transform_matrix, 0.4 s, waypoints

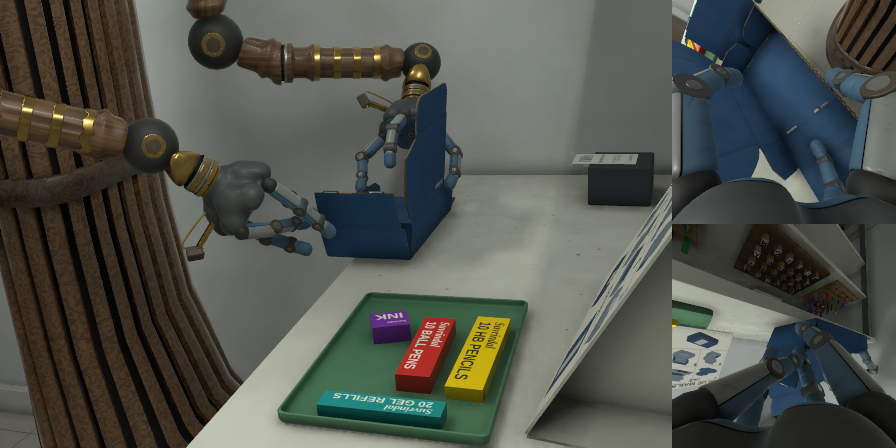R 367 -86 865, 64 43 -64, -9 86 50, 0, tips 0 27 161, 32 5 189, -1 36 191, -32 4 190. L 448 206 872, 2 -71 -70, -100 3 -6, 152, tips 0 86 179, 85 0 179, 0 -85 179, -79 0 177. Base. Camera 836 -1153 1254, -35 89 -30, 94 34 -9
right matrix: -0.765 -0.088 0.638 0.367 0.261 0.863 0.432 -0.086 -0.589 0.497 -0.638 0.865; gripper: 0.000; thumb: 0.000 0.027 0.161; index: 0.032 0.005 0.189; middle: -0.001 0.036 0.191; ring: -0.032 0.004 0.190
left matrix: -0.066 -0.998 0.021 0.448 -0.701 0.032 -0.712 0.206 0.710 -0.062 -0.702 0.872; gripper: 0.152; thumb: 0.000 0.086 0.179; index: 0.085 0.000 0.179; middle: 0.000 -0.085 0.179; ring: -0.079 0.000 0.177
base: 0.000 0.000 0.000

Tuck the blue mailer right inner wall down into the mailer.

right matrix: -0.870 -0.090 0.484 0.382 0.043 0.965 0.258 -0.053 -0.491 0.246 -0.836 0.906; thumb: 0.000 0.029 0.159; middle: -0.001 0.029 0.189; ring: -0.032 0.003 0.190
left matrix: -0.054 -0.999 0.011 0.443 -0.677 0.028 -0.735 0.204 0.734 -0.047 -0.678 0.860; gripper: 0.148; thumb: 0.000 0.084 0.179; middle: 0.001 -0.083 0.179; ring: -0.131 0.005 0.163
